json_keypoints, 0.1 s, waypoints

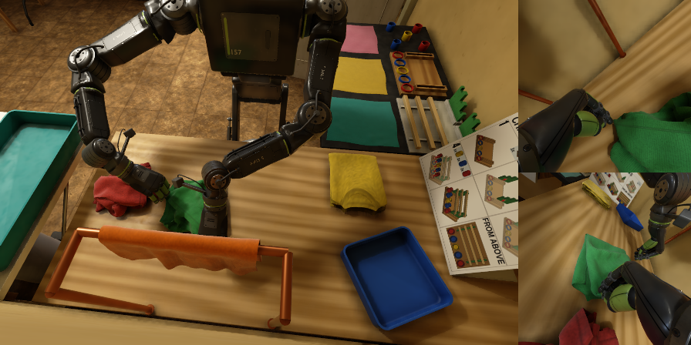R 472 -265 46, 1 5 -100, 20 98 5, 0, tips 14 53 119, 21 56 125, 4 52 123, -13 52 122, -27 54 109. L 612 -68 50, -1 0 -100, -100 5 1, 0, tips 14 -58 118, 22 -47 124, 4 -49 124, -13 -48 122, -28 -50 110. Base. Camera 830 92 812, -51 -5 -86, -10 100 0
{"right": {"points": [471.3, -270.1, 165.9, 470.4, -274.4, 45.6, 474.4, -254.9, 46.5], "thumb": [14.3, 52.7, 118.8], "index": [20.8, 56.0, 124.8], "middle": [3.8, 51.9, 123.0], "ring": [-12.6, 51.6, 122.0], "little": [-27.5, 53.8, 109.5]}, "left": {"points": [613.5, -68.2, 170.3, 602.2, -67.3, 50.4, 622.2, -68.4, 50.2], "thumb": [14.0, -58.2, 117.9], "index": [21.7, -46.8, 123.7], "middle": [3.7, -48.9, 123.9], "ring": [-12.5, -47.5, 121.7], "little": [-27.6, -49.9, 109.5]}, "base": [0.0, 0.0, 0.000]}

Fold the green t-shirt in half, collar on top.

{"right": {"points": [471.8, -270.2, 157.6, 471.3, -274.1, 37.2, 475.2, -254.6, 38.2], "thumb": [15.4, 43.5, 123.8], "index": [21.2, 52.5, 125.0], "middle": [4.1, 51.0, 125.2], "ring": [-12.6, 46.7, 122.0], "little": [-28.0, 49.2, 109.5]}, "left": {"points": [614.3, -68.5, 166.1, 602.5, -67.2, 46.3, 622.5, -68.2, 46.0], "thumb": [18.7, -71.0, 109.9], "index": [19.8, -35.9, 118.4], "middle": [4.6, -43.9, 121.1], "ring": [-12.6, -51.0, 121.7], "little": [-27.7, -53.4, 109.6]}, "base": [-0.6, 0.0, 0.000]}
